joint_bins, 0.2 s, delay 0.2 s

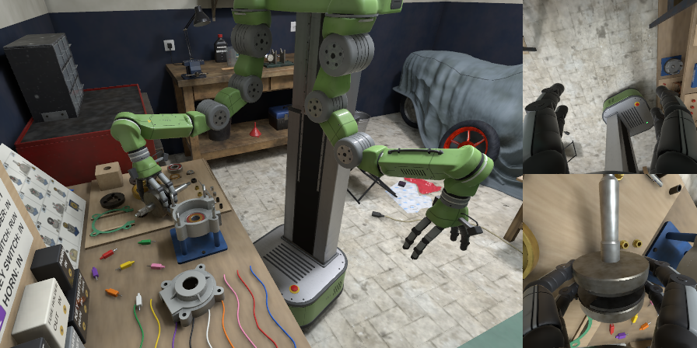R joints 2 12 41 50 149 137 30, 562 -128 58, -7 34 -94, -19 92 35, 90, tips 18 -52 147, 18 54 147, -18 54 147, -18 -52 147. L joints 85 -18 55 74 57 -144 120, 115 573 47, 0 0 -100, 85 -53 0, 126, tips 18 74 147, 18 -74 147, -18 -74 147, -18 74 147. Torso joints 689. Base. Camera 864 680 645, -58 -62 -52, -73 69 -1

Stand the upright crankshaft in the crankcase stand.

128 126 132 128 124 133 125 152 128 128 128 128 128 128 128 128 128 128 128 128 128 128 128 128 128 128 128 255 128 128 128 128 128 128 128 128 128 128 128 128 128 128 128 128
